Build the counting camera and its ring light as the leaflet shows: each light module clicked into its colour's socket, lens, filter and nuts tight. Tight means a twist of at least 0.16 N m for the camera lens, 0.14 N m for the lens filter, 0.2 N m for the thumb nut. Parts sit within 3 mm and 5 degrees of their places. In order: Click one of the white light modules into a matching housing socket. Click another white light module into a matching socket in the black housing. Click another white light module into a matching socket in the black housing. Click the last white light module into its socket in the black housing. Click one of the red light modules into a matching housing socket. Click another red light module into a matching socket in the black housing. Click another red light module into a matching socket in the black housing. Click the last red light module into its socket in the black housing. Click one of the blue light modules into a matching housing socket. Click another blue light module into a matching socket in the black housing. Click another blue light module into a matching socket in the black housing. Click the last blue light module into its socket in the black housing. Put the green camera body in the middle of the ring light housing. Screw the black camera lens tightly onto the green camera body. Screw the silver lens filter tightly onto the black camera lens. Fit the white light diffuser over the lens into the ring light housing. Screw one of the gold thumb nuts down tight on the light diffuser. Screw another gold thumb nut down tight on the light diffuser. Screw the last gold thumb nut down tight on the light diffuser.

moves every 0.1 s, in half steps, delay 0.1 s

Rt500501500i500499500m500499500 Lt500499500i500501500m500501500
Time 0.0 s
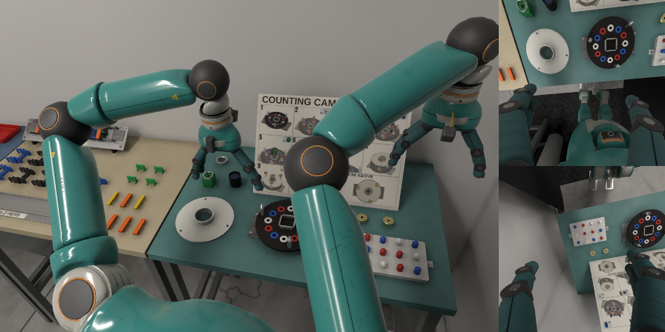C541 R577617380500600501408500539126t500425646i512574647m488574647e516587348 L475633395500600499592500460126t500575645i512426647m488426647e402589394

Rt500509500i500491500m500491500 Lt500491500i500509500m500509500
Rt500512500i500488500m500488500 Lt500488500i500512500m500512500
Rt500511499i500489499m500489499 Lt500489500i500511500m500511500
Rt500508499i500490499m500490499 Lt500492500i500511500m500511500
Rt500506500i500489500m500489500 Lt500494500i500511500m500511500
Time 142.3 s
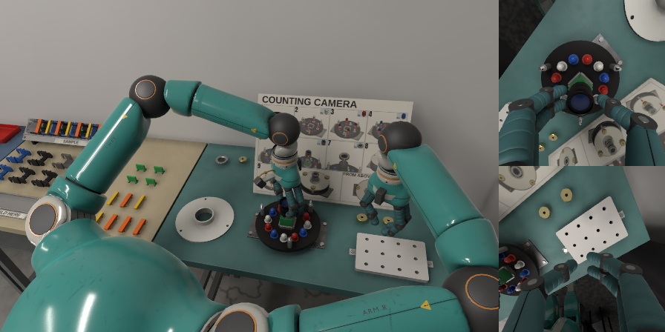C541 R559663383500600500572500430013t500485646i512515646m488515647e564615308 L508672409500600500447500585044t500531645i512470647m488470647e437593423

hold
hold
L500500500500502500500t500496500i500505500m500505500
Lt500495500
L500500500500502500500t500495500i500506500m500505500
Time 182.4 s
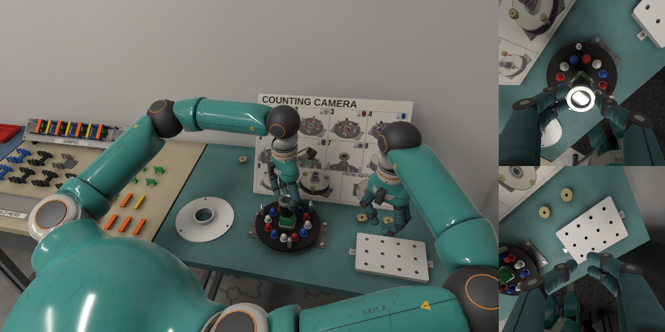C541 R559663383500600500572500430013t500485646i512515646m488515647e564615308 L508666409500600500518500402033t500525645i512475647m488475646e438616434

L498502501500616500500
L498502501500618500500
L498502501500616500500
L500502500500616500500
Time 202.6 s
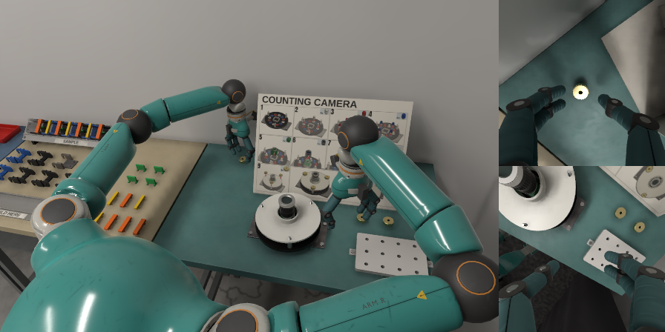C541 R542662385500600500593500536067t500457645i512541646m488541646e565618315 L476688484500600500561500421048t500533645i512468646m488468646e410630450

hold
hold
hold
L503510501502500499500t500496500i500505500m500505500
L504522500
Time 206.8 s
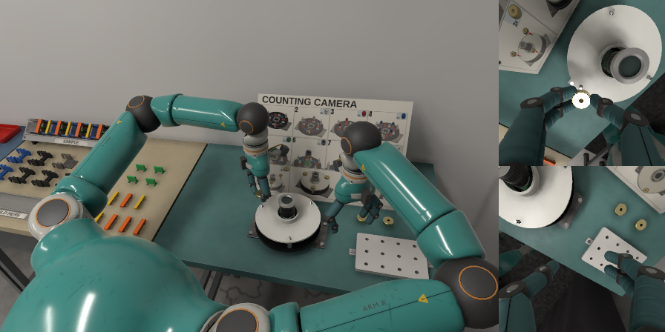C541 R542663385500600500593500536067t500457645i512541646m488541646e565619315 L492669418500600500531500405017t500519644i512484646m488484646e422617444

L499524503
L499530503
L499528503
L498522501
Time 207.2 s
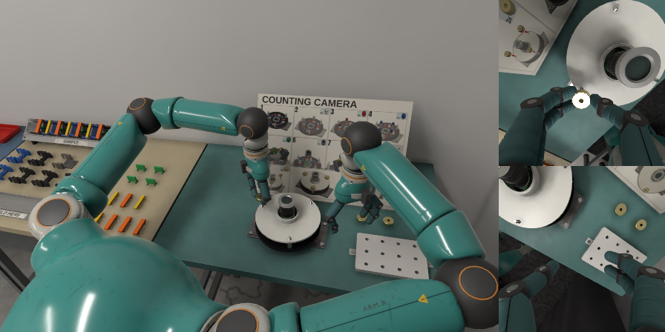C541 R542663385500600500593500536067t500457645i512541646m488541646e565619315 L491673418500600500531500405017t500519644i512484646m488484646e422620444

L500516500t500489497
L502510499
L500508500
L500506500
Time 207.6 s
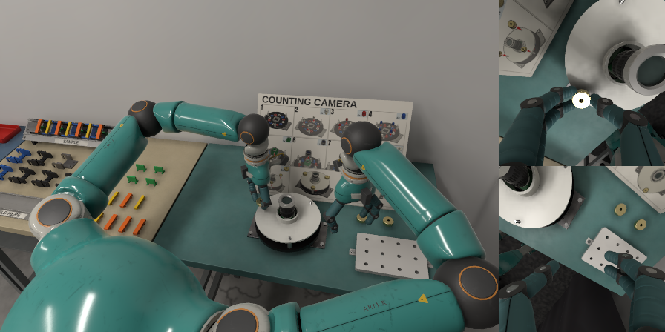C541 R542663385500600500593500536067t500457645i512541646m488541646e565619314 L492677418500600500531500405018t500519645i512485646m488484646e422621445

L500504500500502500500
L500502500500520500500
L500502500500542500500
L500502500501568502500
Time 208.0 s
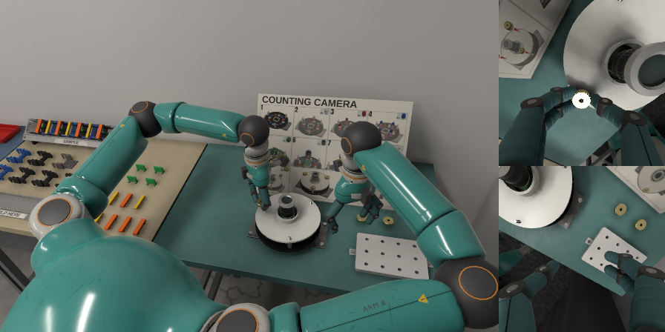C541 R542663385500600500593500536067t500457645i512541646m488541646e565619314 L491677418501600500521500402018t500519645i512484646m488484646e422622445

L500502500501588502500
L500502500501596502500e498502501
L500502500500598500500
L500502500500598500500
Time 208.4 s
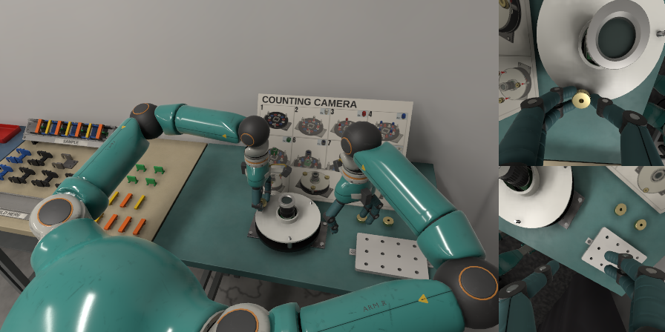C541 R542663385500600500593500536067t500457645i512541646m488541646e565619315 L491677418500600501459501409018t500519645i512484646m488484646e422623445

L500502500501598502500
L502502499501598502500
L502502499499592503500
L500500500498558501500
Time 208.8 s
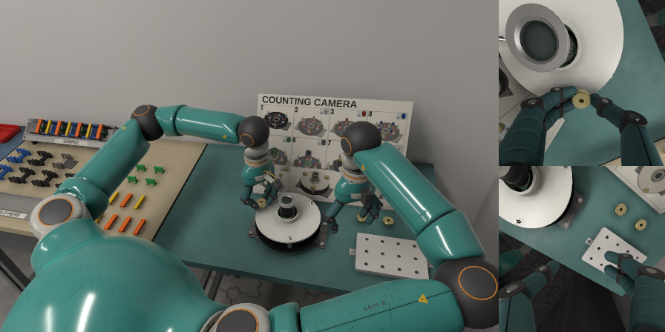C541 R542663385500600500593500536067t500457645i512541646m488541646e565619315 L491677418500600501409500459017t500519645i512485646m488484646e423625445

L500496500500522500500
hold
hold
L502498499t500491497i500506498m500507498
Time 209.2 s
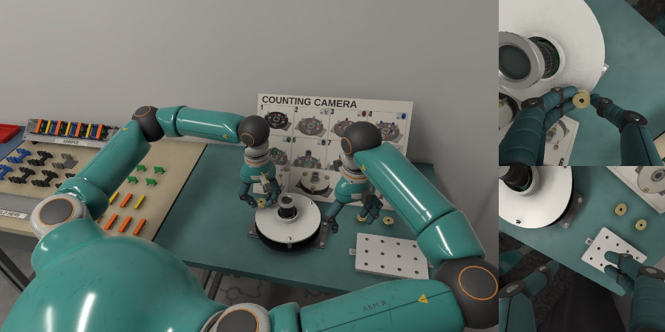C541 R542663385500600500593500536067t500457645i512541646m488541646e565619315 L491677418500600501403500476018t500519645i512485646m488484646e423625445

L502498499500496500500t500497499i500502499m500502499
L499500498499480498500t500501500i500499500m500499500
L497502499499460498500t500502500i500498500m500498500
L497502499500434500500t500503500i500497500m500497500e496490500
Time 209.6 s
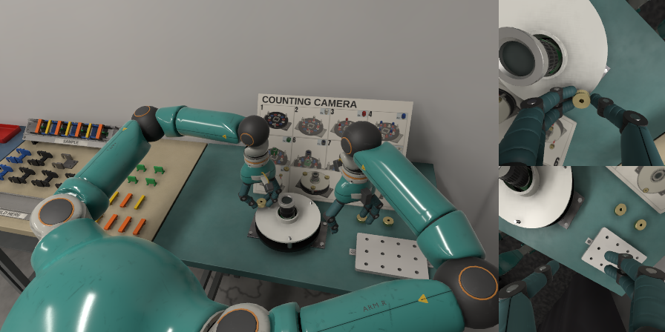C541 R542663385500600500593500536067t500457645i512541646m488541646e565619314 L491677418501600500408501462021t500521645i512483646m488482647e422625445

L499500498500414500500t500504500i500496500m500497500
L501500497500406500500i500493500m500495500
L500502500500404500500
L501500502500404500500i500497500
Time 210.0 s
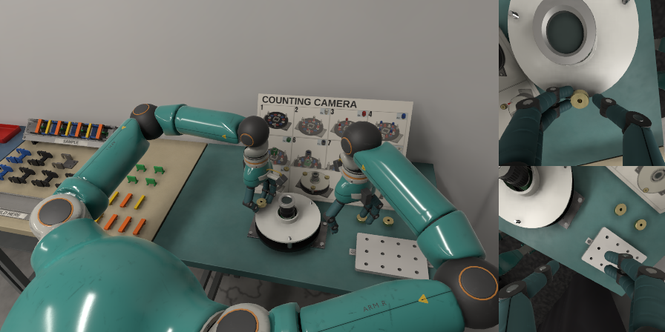C541 R542663385500600500593500536067t500457645i512541646m488541646e565619315 L491677417500600500451500413030t500524646i512477646m488477647e422623445

L503498501501404497500m500499500
L502500499501404497500e499486498
L500500500500410500500
L500500500500442500500
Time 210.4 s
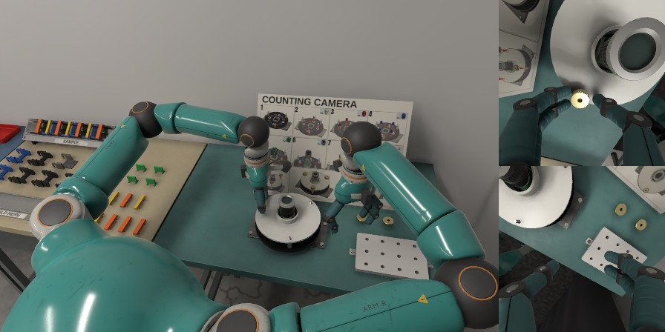C541 R542663385500600500593500536067t500457645i512541646m488541646e565619315 L491677417500600500518500402032t500525646i512476646m488476647e422621445

hold
hold
hold
L482504513
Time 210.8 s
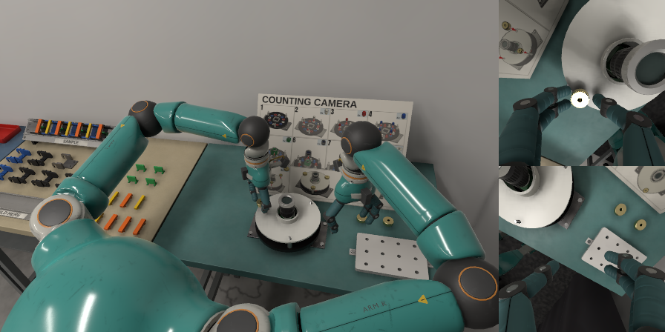C541 R542663385500600500593500536067t500457645i512541646m488541646e565619315 L491677417500600501528501404032t500525646i512476646m488476647e422621445

L468506527
L467504535
L476502536
L491502539t500494499
